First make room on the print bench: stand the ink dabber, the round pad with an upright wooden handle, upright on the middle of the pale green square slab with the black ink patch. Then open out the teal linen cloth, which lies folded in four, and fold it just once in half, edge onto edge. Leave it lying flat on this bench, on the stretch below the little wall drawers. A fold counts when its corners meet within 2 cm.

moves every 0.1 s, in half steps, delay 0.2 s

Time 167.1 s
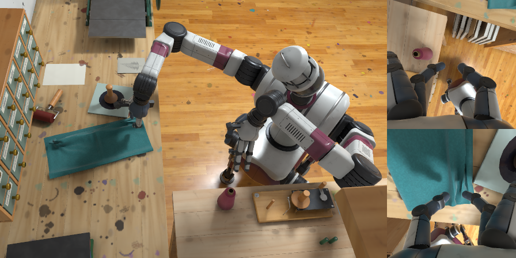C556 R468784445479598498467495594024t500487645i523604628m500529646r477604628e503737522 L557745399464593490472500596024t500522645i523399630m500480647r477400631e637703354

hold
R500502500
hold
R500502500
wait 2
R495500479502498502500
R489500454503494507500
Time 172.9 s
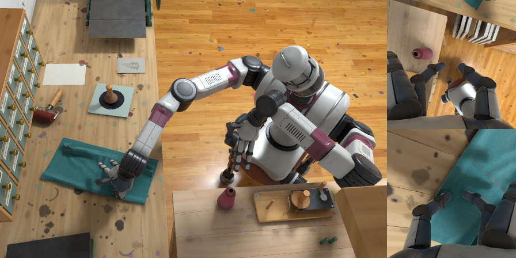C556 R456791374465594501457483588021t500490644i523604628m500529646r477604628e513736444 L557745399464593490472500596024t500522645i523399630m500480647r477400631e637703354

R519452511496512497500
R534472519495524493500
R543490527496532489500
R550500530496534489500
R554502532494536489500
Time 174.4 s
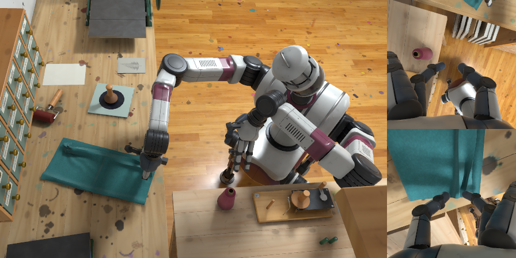C556 R486784391486599506520497598024t500488644i523604628m500529646r477604628e503728466 L557745399464593490472500596024t500522645i523399630m500480647r477400631e638703354

hold
R500502500
R500516502
R499530504
R499534506
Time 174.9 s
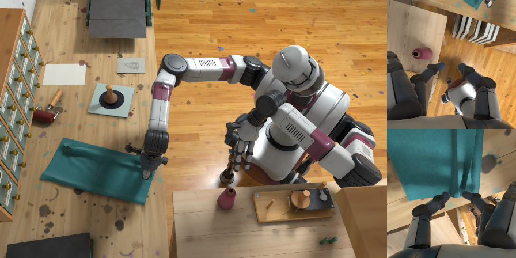C556 R486784391487599506520497598024t500488644i523604628m500529646r477604628e503728466 L557745399464593490472500596024t500522645i523399630m500480647r477400631e638703354

R499530504
R499518504
hold
hold
hold
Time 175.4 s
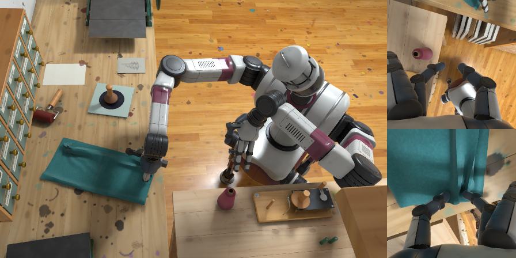C556 R486791392487599506520496598024t500488644i523604628m500529646r477604628e502731468 L557745399464593490472500596024t500522645i523399630m500480647r477400631e638703354

R498502500
R498504500
hold
hold
hold
R500502500
hold
R500504500
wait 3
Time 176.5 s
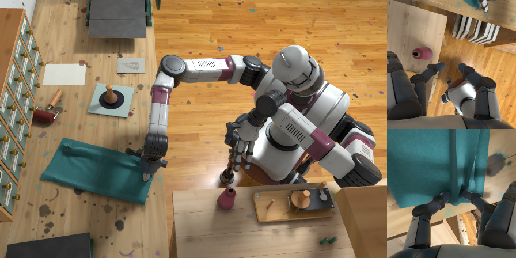C556 R485792392487599506520497598023t500488644i523604628m500529646r477604628e502731468 L557745399464593490472500596024t500522645i523399630m500480647r477400631e638703354

hold
hold
R500504500
hold
hold
R500506500
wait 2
Rm500514501
hold
Rm500514501
Rm500514500
Rm500514500
Rm500514499
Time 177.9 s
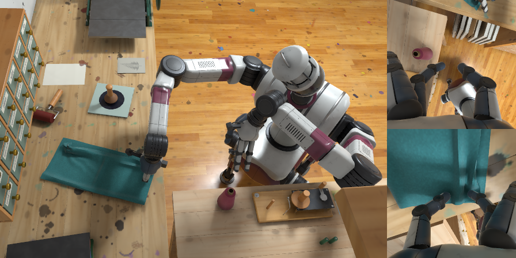C556 R485792392487599506520497598035t500489644i523604628m500542647r477604628e502731468 L557745399464593490472500596024t500522645i523399630m500480647r477400631e638703354

Rm500511499
Rm500508500
Rm500505500
hold
hold
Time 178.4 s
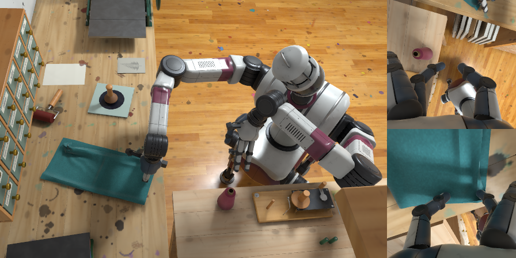C556 R485792392487599506520497598054t500489644i523604628m500560647r477604628e502731468 L557745399464593490472500596024t500522645i523399630m500480647r477400631e638703354

R495482503t500489501i500498502m500497500r500499501
R487462506m500489500
R459462516
R435480529t500495500m500489500
R431496530m500489500
R448500521m500489500
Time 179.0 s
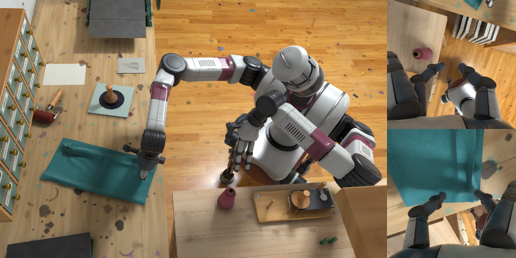C556 R482786394487599506520497598055t500480645i523603629m500552647r477603629e502729469 L557745399464593490472500596024t500522645i523399630m500480647r477400631e638703354

R472500512m500489500
Rm500488500
Rm500488500
Rm500488500
Rt500501500m500495500
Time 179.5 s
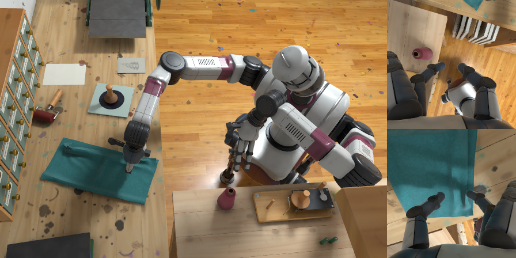C556 R470785399487599506520497598041t500477645i523603629m500536647r477603629e502730471 L557745399464593490472500596024t500522645i523399630m500480647r477400631e638703354

Rt500510497i500498501m500486496r500498502
Rt500499500i500500499m500498500r500499500
R505510497t500503499i500500499m500494498
R509522495t500496501i500502498m500500501r500501499
R511530494t500497501i500501500r500502498
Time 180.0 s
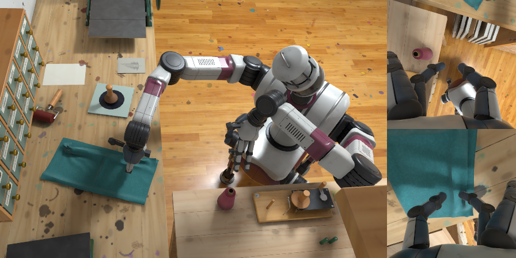C556 R470785399487599506520497598022t500482644i523601631m500521645r477602630e502730471 L557745399464593490472500596024t500522645i523399630m500480647r477400631e638703354

R509528495i500500501
R507520497i500500501r500504496
R504508499r500504496
hold
Ri500501499
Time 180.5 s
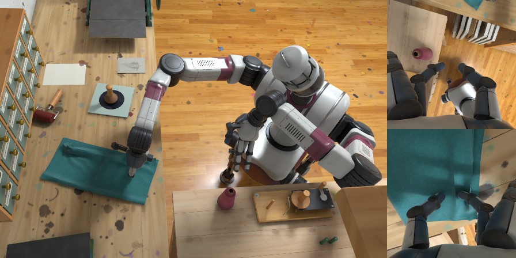C556 R473791397487599506520496598025t500478645i523603629m500521646r477599633e501732470 L557745399464593490472500596024t500522645i523399630m500480647r477400631e638703354

Rt500499500i500502498
R500502500
R498504500
Rt500498501
R500504500
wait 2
Rm500510501r500502498
Rm500514502
Rm500514502
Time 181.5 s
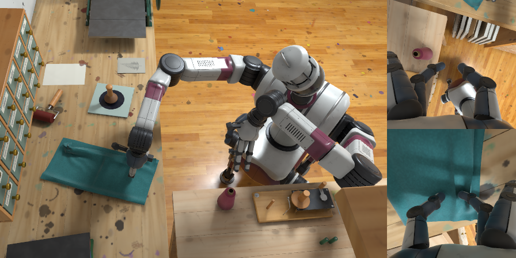C556 R473791397487599506520497598025t500478645i523601631m500521646r477599633e501732470 L557745399464593490472500596024t500522645i523399630m500480647r477400631e638703354

Rm500514501
Rm500514501
Rm500514501
Rm500514501
Rm500514500
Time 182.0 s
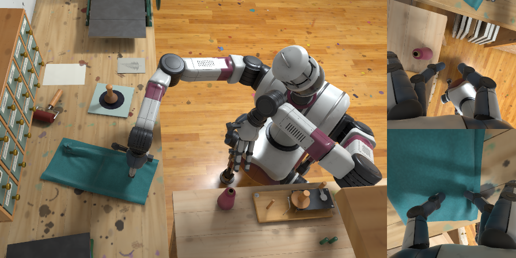C556 R473791397487599506520497598037t500479645i523601631m500533648r477597634e501732470 L557745399464593490472500596024t500522645i523399630m500480647r477400631e638703354

Rm500514500
Rm500514500
Rm500514500
hold
R498500500t500497500i500502498m500495499r500505495
R498478502m500488499
R492456503500500502500
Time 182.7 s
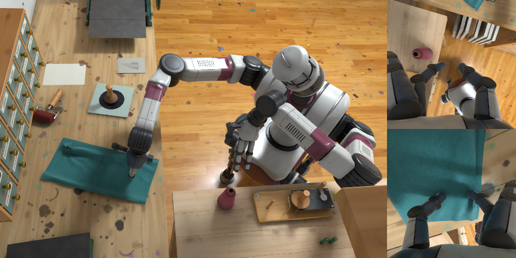C556 R473791397487599506520496598043t500480644i523601631m500541648r477597634e501732470 L557745399464593490472500596024t500522645i523399630m500480647r477400631e638703354

R465454507501496510500m500488500
R435472513501492518500t500501500m500499500
R413490515502490525500t500510497i500501499m500487496r500503497
R400498518504488527500t500500501i500502498m500496500r500505496
R398498519504488529500t500498501m500496501
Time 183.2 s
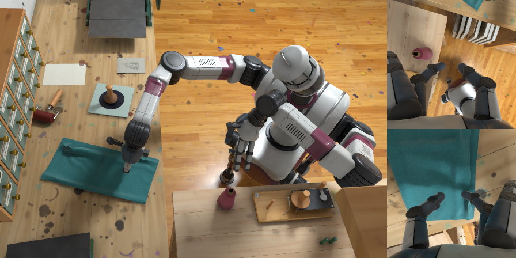C556 R466784399481598506518497598032t500477645i523600631m500527647r477598633e502729470 L557745399464593490472500596024t500522645i523399630m500480647r477400631e638703354

R396500519502486531500t500499500m500498500
R396502521502486531500t500497500i500504496m500498500
R396502521502488531500t500498500m500499500r500502498
R400502518502488529500
R409500517502488527500
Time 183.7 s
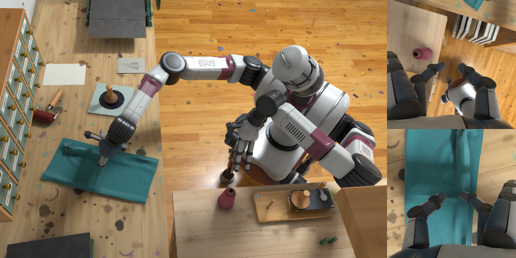C556 R438783403457590505507498600024t500479644i523600632m500521646r477601630e502730470 L557745399464593490472500596024t500522645i523399630m500480647r477400631e638703354

R429502514503490523500r500502498
R452500509502494516500
R475500502
hold
hold
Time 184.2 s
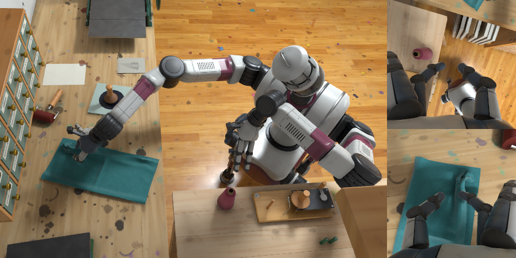C556 R417783407440580502499496600026t500478645i523600632m500521646r477601631e501733469 L557745399464593490472500596024t500522645i523399630m500480647r477400631e638703354

hold
R522504501500502500500
R542508500500504500500
R546512501498504500500
R538518502498504500500r500503497
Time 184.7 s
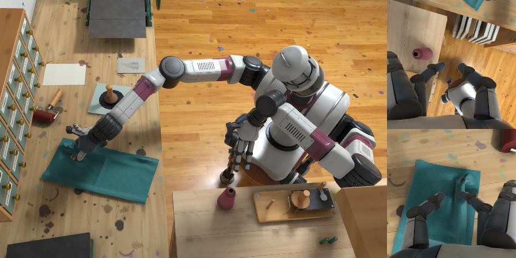C556 R418783407439579502499496600026t500478645i523600632m500521646r477601631e501733470 L557746399464593490472500596024t500522645i523399630m500480647r477400631e638703354

R522526501
R510530499
R502530500
R500528500
R500516500
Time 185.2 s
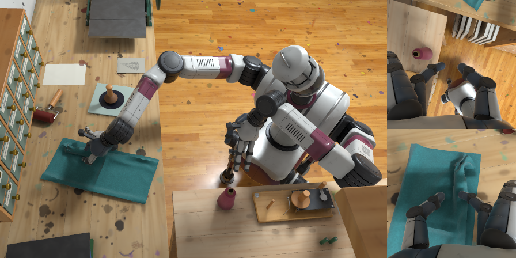C556 R426788407438579503502497600026t500478645i523600632m500521646r477601631e500733475 L557745399464593490472500596024t500522645i523399630m500480647r477400631e638703354

hold
hold
R500504500
hold
hold
R500506500t500499501
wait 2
Ri500505496m500510501r500504496
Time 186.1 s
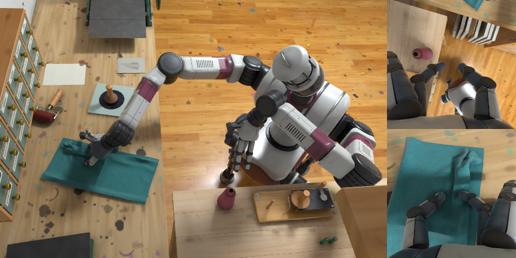C556 R426792408438579503502498600026t500478645i523600632m500521646r477601631e500735475 L557745399464593490472500596024t500522645i523399630m500480647r477400631e638703354

Rm500514502
Rm500514502
Ri500501499m500513501r500504496
Rm500511500
Rm500511500r500504496
Rm500511499r500504496
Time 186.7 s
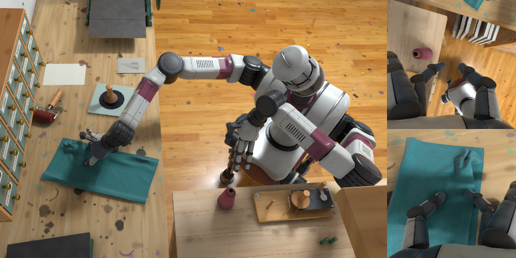C556 R426792407438579503502498600040t500478645i523604628m500536648r477601630e500735475 L557745399464593490472500596024t500522645i523399630m500480647r477400631e638703354

Rm500510499
Rm500508499r500504496
Rm500505499
hold
hold
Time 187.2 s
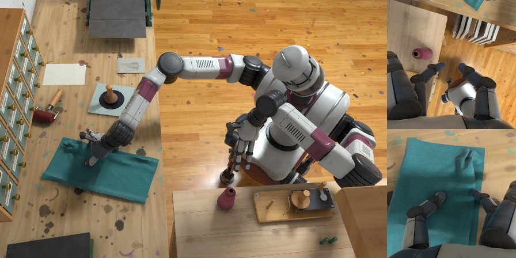C556 R426792407438579503502498600053t500478645i523604628m500549647r477603629e500735475 L557745399464593490472500596024t500522645i523399630m500480647r477400631e638703354

hold
R498480502t500494500i500499501m500492500r500499501
R495456503502498500500m500488500
R491454509500488500500m500488500
R490472515500476500500m500488500
R486490516500466500500m500488500
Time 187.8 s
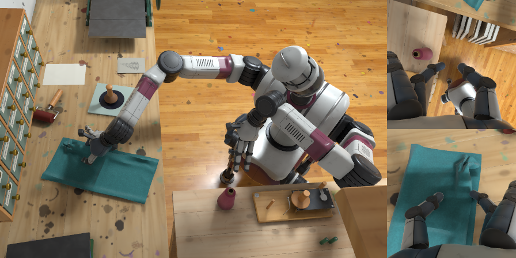C556 R426786408438579502500497600051t500474645i523603629m500542647r477602629e500733475 L557745399464593490472500596024t500522645i523399630m500480647r477400631e637703354

R486496514502462500500m500488500e492512551
R486496516500462498500t500509498i500498502m500488498r500499501
R485498518500462498500t500501500i500499500m500497500r500500499
R483502518500462500500t500499500m500499500
R483502518500462500500i500501499r500502498
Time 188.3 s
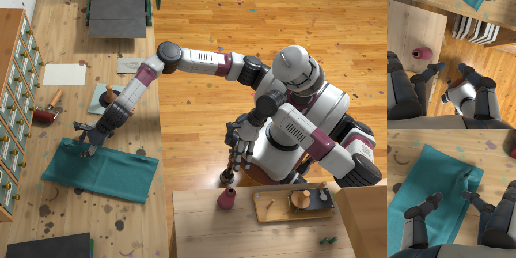C556 R422783412441579484469497595032t500475644i523602629m500525646r477602630e499733487 L557745399464593490472500596024t500522645i523399630m500480647r477400631e638703354

R483500520498462498500i500502498r500502498
R483500518498462498500
R483500518500462500500i500504496r500504496
R483500518500462500500i500503497r500504496
R483500520500462500500i500503498
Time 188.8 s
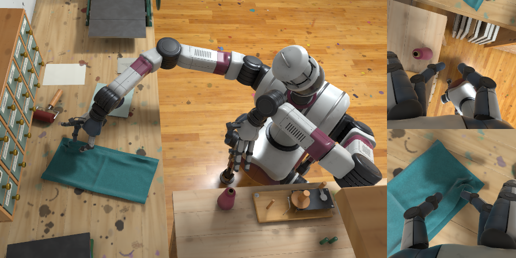C556 R418783416451579464439497579035t500473644i523599632m500526646r477599633e498736497 L557745399464593490472500596024t500522645i523399630m500480647r477400631e638703354

R481500517500462500500
R484500516500464500500i500504496
R486500514500468500500i500502498
R488500510500476500500
R493500507500484500500
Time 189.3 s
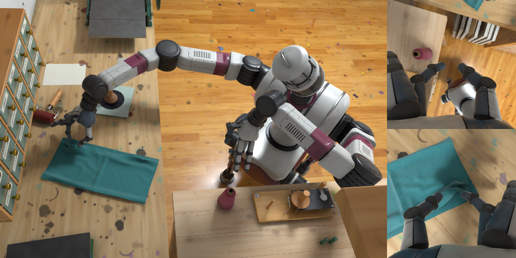C556 R414783420465580450416497554035t500473645i523602630m500526646r477599632e498739497 L557745399464593490472500596024t500522645i523399630m500480647r477400631e638703354

R498500502500492500500
hold
R500502500
hold
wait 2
R496512499500506500500
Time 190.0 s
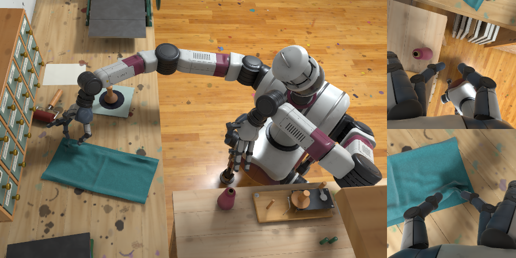C556 R413783421471580447411497545035t500473645i523602629m500526646r477599632e498741493 L557745399464593490472500596024t500522645i523399630m500480647r477400631e638703354

R494522501500512498500
R494528501500510498500
R498526500500506500500
R498526500
R500524500
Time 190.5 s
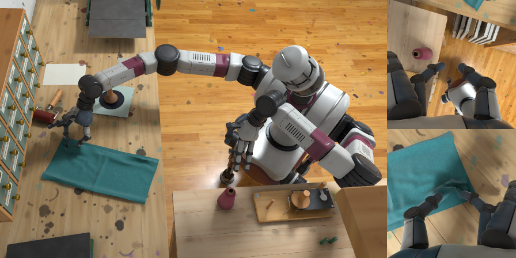C556 R411788421468580449414498551035t500473645i523602629m500526646r477599632e497742493 L557745399464593490472500596024t500522645i523399630m500480647r477400631e638703354

R500516500
hold
R500500500
hold
hold
R500502500
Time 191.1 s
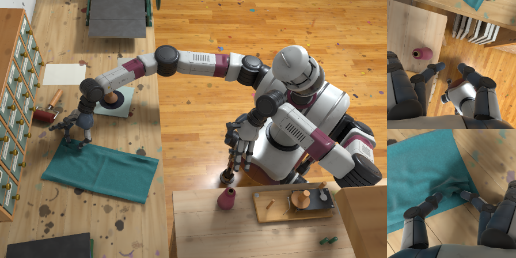C556 R411792421467580449414498552035t500473645i523602629m500526646r477599632e497744494 L557745399464593490472500596024t500522645i523399630m500480647r477400631e638703354

hold
hold
R500504500t500499501
hold
hold
R500506500
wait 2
Ri500501499m500513501r500505496
Rm500514502
Rm500514501
Rm500514500r500504496
